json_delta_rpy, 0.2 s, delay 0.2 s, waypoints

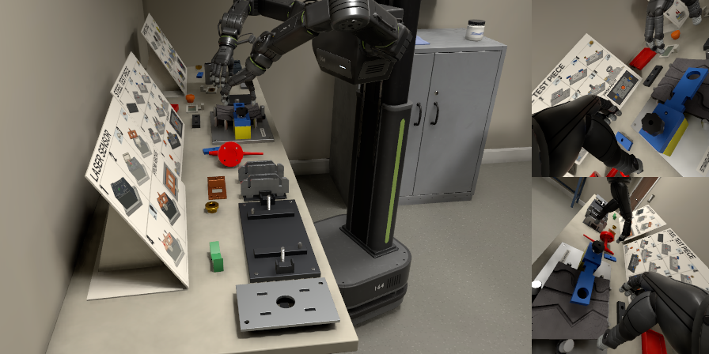R 426 -209 141, 0 0 -100, 74 68 0, 74, tips 13 -3 105, 17 83 106, 3 85 105, -10 84 102, -23 84 88. L 477 13 141, 0 0 -100, -79 61 0, 71, tips 12 3 104, 17 -81 105, 3 -81 105, -11 -81 102, -23 -82 89. Base. Camera 1083 1339 644, -41 -78 -47, -89 47 0

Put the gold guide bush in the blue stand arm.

{"right": {"position": {"x": 21.6, "y": 30.0, "z": 4.2}, "rotation": {"roll": 0.1, "pitch": -0.1, "yaw": -11.9}, "grip": 0.86, "thumb": {"thumb_x": -0.4, "thumb_y": 1.6, "thumb_z": -0.3}, "index": {"index_x": 0.0, "index_y": -1.9, "index_z": 0.1}, "middle": {"middle_x": 0.0, "middle_y": -2.0, "middle_z": 0.0}, "ring": {"ring_x": 0.0, "ring_y": -4.2, "ring_z": -0.5}, "little": {"little_x": 0.0, "little_y": -2.3, "little_z": 1.4}}, "left": {"position": {"x": 18.0, "y": 28.1, "z": 2.4}, "rotation": {"roll": -0.3, "pitch": 0.1, "yaw": -18.0}, "grip": 0.92, "thumb": {"thumb_x": 0.0, "thumb_y": 1.2, "thumb_z": 0.0}, "index": {"index_x": 0.0, "index_y": -2.1, "index_z": 0.0}, "middle": {"middle_x": 0.0, "middle_y": -1.5, "middle_z": 0.0}, "ring": {"ring_x": 0.0, "ring_y": -2.6, "ring_z": 0.0}, "little": {"little_x": -0.1, "little_y": -1.3, "little_z": -0.6}}, "base": {"forward": -0.1, "left": -0.1, "turn_left": 0.0}}
